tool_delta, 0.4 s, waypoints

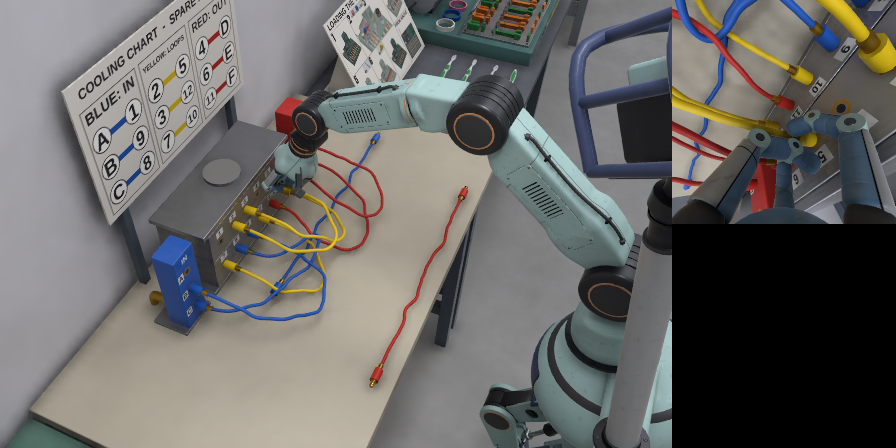R -126 1044 1108, -33 93 15, -85 -36 39, 19, tips 0 29 102, 10 6 128, -10 6 128. Base. Camera 2014, -1 72 69, 100 1 0

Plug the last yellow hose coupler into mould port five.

R500498499500500500515t500499500i510505511m492504510 B500500500
